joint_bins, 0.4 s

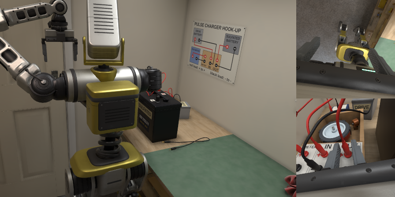R joints 77 16 -131 54 -130 92 -42, 555 -374 109, 18 -92 -35, -98 -19 0, 25. L joints 141 41 -83 117 144 -105 86, 231 131 517, 0 0 -100, 0 -100 0, 110. Torso joints 476. Base. Camera -860 283 754, 82 -45 -35, -45 -89 7

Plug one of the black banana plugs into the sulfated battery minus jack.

132 124 129 137 131 139 131 59 128 128 128 128 128 128 128 255 128 128 128 128
